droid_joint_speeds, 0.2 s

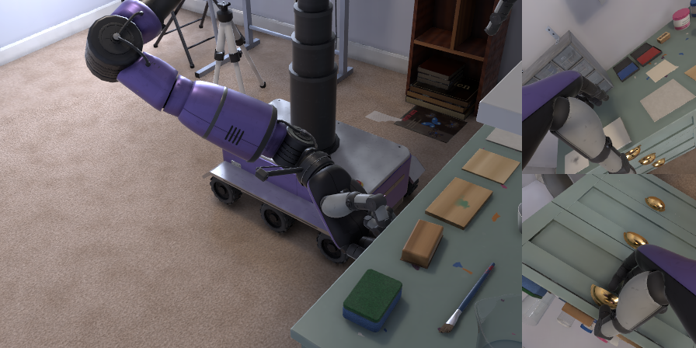R joints 3 74 -38 112 -42 -46 -62, 732 -718 148, 91 -19 37, 36 -7 -93, 22, tips 29 48 195, 29 116 198, 11 76 130, -17 71 115, -38 69 104. L joints 93 3 -78 93 49 -100 82, 752 -137 356, 0 0 -100, -100 0 0, 168, tips 26 19 216, 37 -182 218, 7 -183 219, -22 -184 213, -49 -181 180. Torso joints 351. Camera 1124 -1505 979, -54 58 -61, 76 65 -6

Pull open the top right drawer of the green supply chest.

[0.00, 0.01, 0.00, 0.01, 0.00, 0.00, 0.00, 0.87, 0.000, 0.000, 0.000, 0.000, 0.000, 0.000, 0.000, 0.000, 0.000, 0.000, 0.000, 0.000, 0.000, 0.000, 0.000, 0.00, 0.01, 0.00, 0.01, 0.00, 0.00, 0.00, 0.00, 0.000, 0.000, 0.000, 0.000, 0.000, 0.000, 0.000, 0.000, 0.000, 0.000, 0.000, 0.000, 0.000, 0.000, 0.000, 0.000]
